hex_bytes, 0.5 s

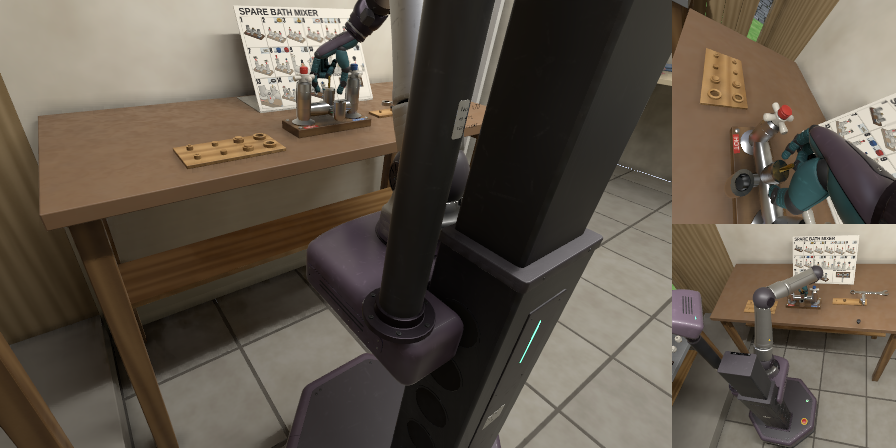R -8 210 987, 0 100 0, -100 0 10, 26, tips 15 19 124, 15 75 125, 7 43 75, -10 40 66, -21 39 60. Base. Camera 1151, 3 53 85, 100 -5 0

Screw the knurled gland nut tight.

8027F97F68028038E4DBE80082F8018027A0801800800800800800800800800800800800800
